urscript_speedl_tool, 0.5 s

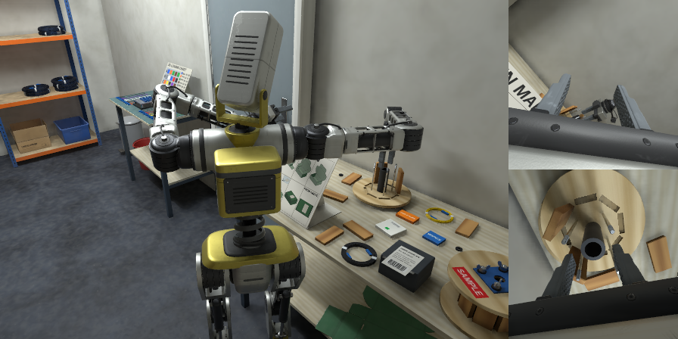R 529 664 1331, 0 100 0, -79 0 -61, 53. L 111 451 1364, 79 0 61, 41 -74 -53, 62. Base. Camera 1620, -1 46 89, 100 2 0

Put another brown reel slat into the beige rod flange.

speedl(in_tool([0.021, 0.015, -0.050, 0.04, -0.01, 0.38]), a=5) # right
rq_move(132) # right
speedl(in_tool([0.000, 0.000, 0.000, 0.00, 0.00, 0.00]), a=5) # left
rq_move(111) # left
set_base([0.000, 0.000, 0.000])
